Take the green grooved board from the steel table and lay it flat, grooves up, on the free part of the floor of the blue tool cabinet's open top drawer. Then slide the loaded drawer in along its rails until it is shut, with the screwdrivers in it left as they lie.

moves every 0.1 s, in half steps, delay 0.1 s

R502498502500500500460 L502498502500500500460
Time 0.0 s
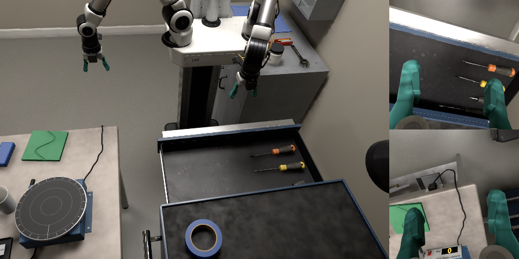C551 R412701483500600500598500518072e462591501 L558683438500600500598500519072e575588502

R499500496498508502460 L512504510500500500460
R491502485495520507460 L530514521498500500460
R485504472492534514500 L553524535496500501460
R477506461489548518500 L574534548496500499460
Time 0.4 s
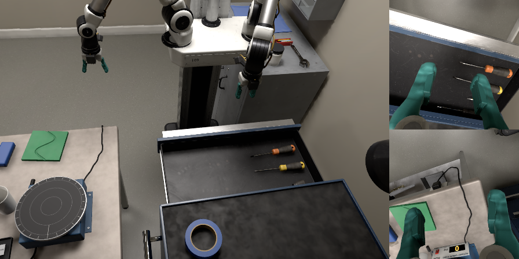C551 R410702480495600498600505505055e462591499 L563686442500600499598500518032e577587505

R474508456485556519460 L585540556496500499500
R473508452481560518467 L590544561496500499500
R473508452477560516500 L590542559496500499500
R471506450472560515500 L588542559496500499500
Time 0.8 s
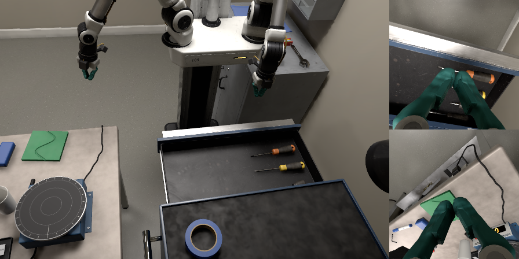C551 R404704470481598490591514462000e461593494 L581695454500600495598500518000e581585509

R471506452470560514500 L576536551496500499500
R473506452470560512500 L560528540
R473508454467556510500 L537516524
R473508452465556508500 L516506511500498498500
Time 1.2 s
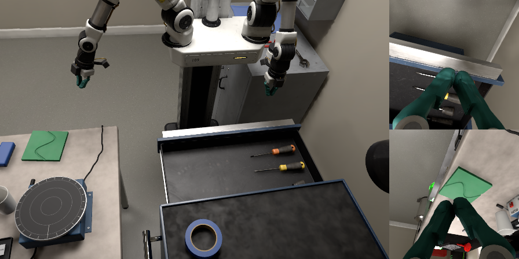C551 R398706459467592481566508425000e459596489 L594701462501600493598501518000e584585509

R473506452461554507500 L505500503
R473506452458554505500
R473504454458552503500
R473504454455550500500
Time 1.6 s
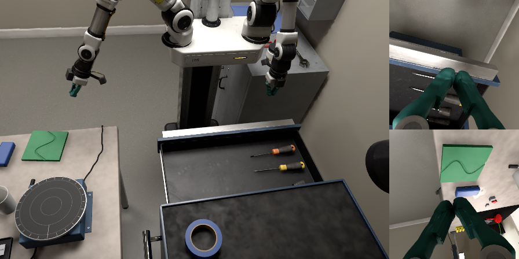C551 R393708450456586473537489408000e455599490 L594701463502600493598500519000e584585510

R473504454453550498500
R474504456451548497500
R473502454449546497500
R474502456448544495500
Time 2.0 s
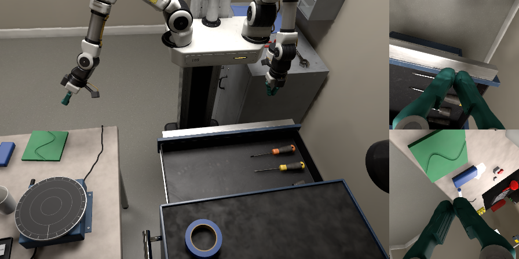C551 R387710439445575462499454411000e442609498 L594701462502600493598500519000e584585510

R476504456446542493500
R476504456446540491500
R474502456445538489500
R476502456443534490500
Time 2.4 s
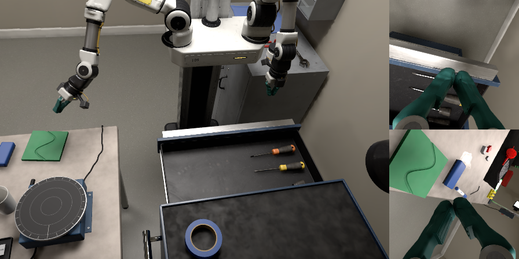C551 R381711429438563454471427438000e432622505 L594701463502600493598500519000e584585510

R479502463450528491500
R483500473460522493500
R491498485475514494500
R497496494
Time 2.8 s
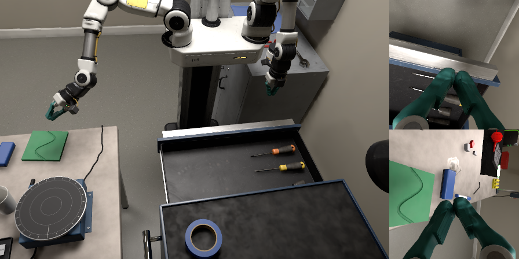C551 R378712423433554449459416465000e428633508 L594701462502600493598500519000e584585510

hold
hold
R502498502
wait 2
R505496503 L505498503
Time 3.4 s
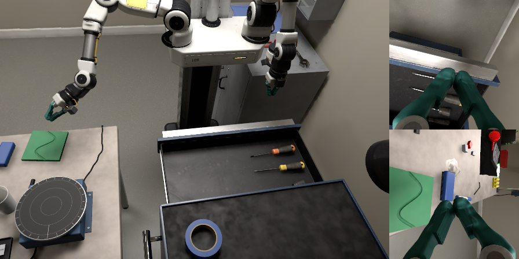C551 R377712423433553448458415467000e428635509 L594701463502600493598500519000e584585510

hold
hold
hold
hold
R502502502 L502504502
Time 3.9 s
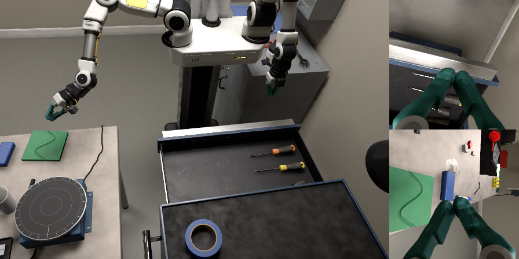C551 R378712423433553448458415467000e428635509 L594701463502600493598500519000e584585510

R502512502e499520504 L502514502e500516500
R502526502e499536504 L502528502e500532502
R502540502e498546502 L500542502e500542500
R502550502e498552498 L500552502e500546490
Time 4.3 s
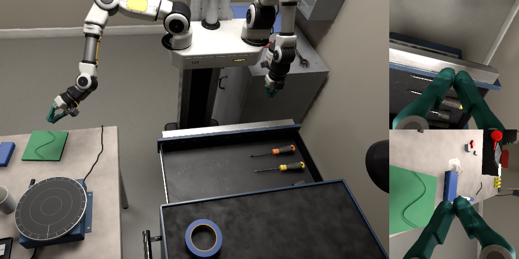C551 R378718423433553448458415467000e427641509 L594707463502600493598500519000e585590509

R500552502e498552498 L502552502e500546490
R502544502e500546498 L502544502e500544498
R502536502e500540500 L502538502e500540502
R502536502e500540500 L502540502e500540502
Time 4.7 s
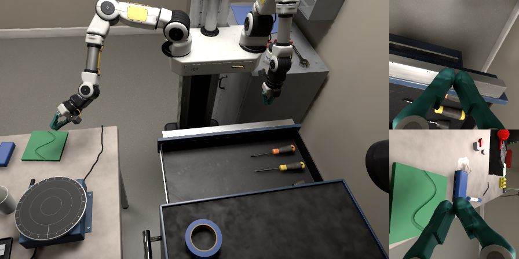C551 R378728423433553448458415467000e427651509 L594717463502600493598500519000e585600508

R500540502e500542500 L502542502e500542500
R502542502e500544500 L500542502e500544500
R502538502e500542500 L500540502e499542504
R502536502e500542500 L502540502e499542504
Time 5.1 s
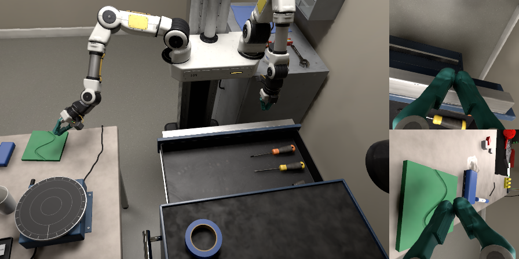C551 R378737423433553448458415467000e427660509 L594726463502600493598500519000e585609508

R500534502e502538500 L502536502e499542508
R500522502e502528500 L502522502e498532513
Re502512500 Le497516509
L500502502
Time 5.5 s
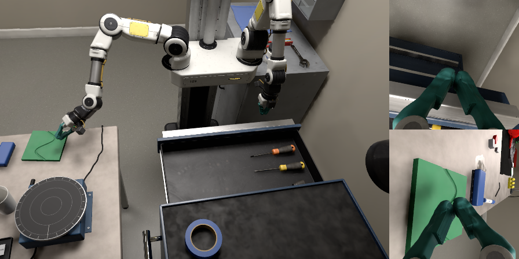C551 R378742423433553448458415467000e427665509 L594731463502600493598500519000e584615510

hold
hold
L502500502
R498500502
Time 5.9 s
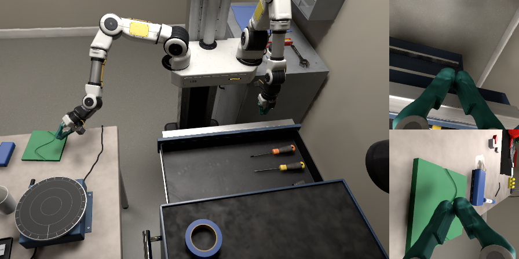C551 R378742423433553448458415467000e427665509 L594732463502600493598500519000e584615510

R485508507500502500500
R468520512500506500500
R449532519498508500500
R441536521498510502500
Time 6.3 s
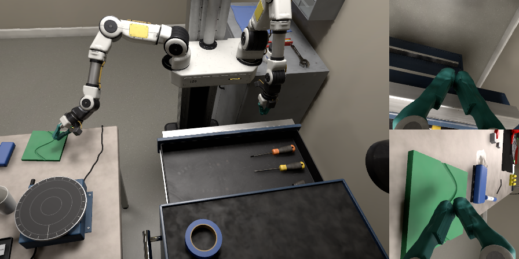C551 R371746424432553450457415469000e427670508 L594732463502600493598500519000e584615510

R451534519500508502500
R470528514500504500500
R487526508500502500500
R497526505
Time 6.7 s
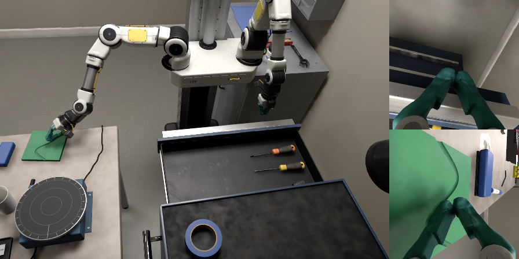C551 R363753427430553453456415471000e426676507 L594732463502600493598500519000e584615510

R498526502
R503522504
R514514512
R529512523
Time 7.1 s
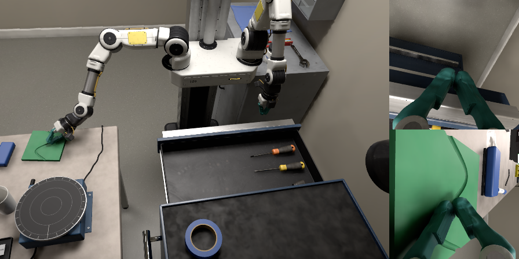C551 R363757427429552453457415471000e426680506 L595732463502600493598500519000e584615510

R541512535
R552512543
R559512546
R561512546e503500550
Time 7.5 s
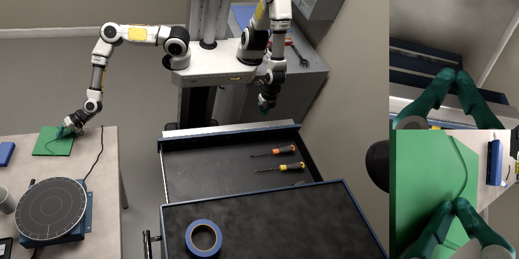C551 R374757436429552453457414472000e426676516 L595732463502600493598500519000e584615510

R559512546e505502548
R557512545e505496542
R543512535e504494524 Le501502506
R531508525502500498500e503486506
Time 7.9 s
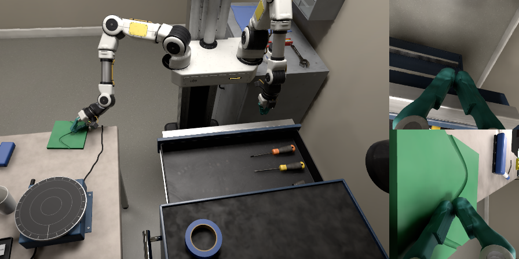C551 R385757445429552452457414472000e427676524 L595732463502600493598500519000e584615509

R517494513500492500500e504470497
R508480509497482505500e505464507
R495472517490470512500e510468525
R493474532486460515500e515484548
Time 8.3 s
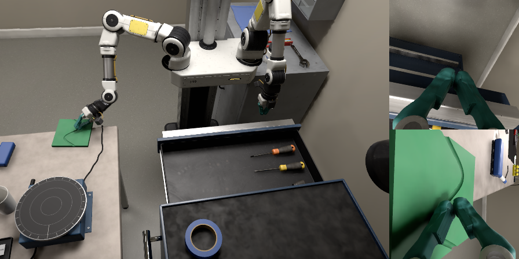C551 R387754448433547443464412470000e428669528 L594732463502600493598500519000e584615510

R492484546484454515500e518506566
R489492553482452515500e521518569
R488500557480452514500e514522544
R488502559480452512540e501512506
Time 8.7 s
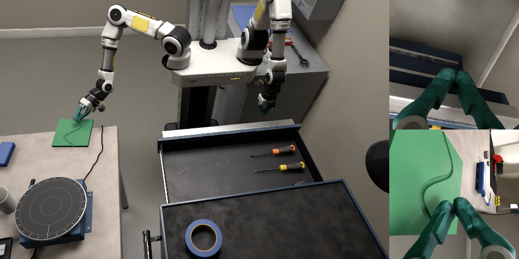C551 R384752458451532419484405473000e432671539 L594732463502600493598500519000e584615510

R492502556479450510540e487512472
R496506547479448508540e480528455
R498520537477448506540e478560445
R502532524478452504540e481588440
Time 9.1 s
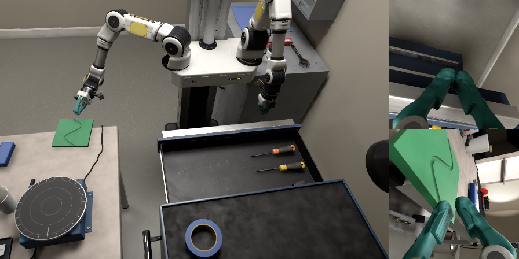C551 R382753467478518404496402482014e430673535 L594731463502600493598500519000e584615510

R506534509482462501500e492594455
R508528501488474500500e501578473
R506516499492486501500
hold
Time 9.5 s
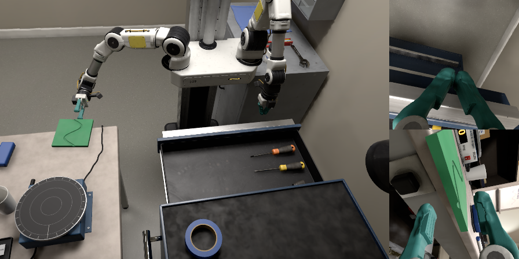C551 R383760469503507400500400493044e428692525 L594731463502600493598500519000e585615510

hold
hold
hold
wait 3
R501498484
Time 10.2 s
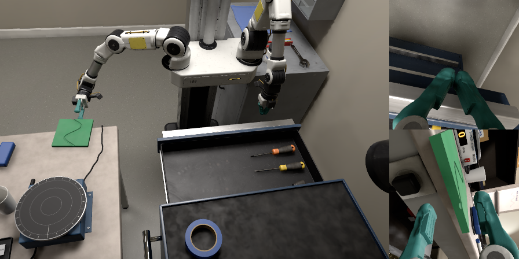C551 R383760469503506400500400494044e428693525 L594731463502600493598500519000e584615510

R500500467500498500500
R502502453
R501502451502496500500
R501502451
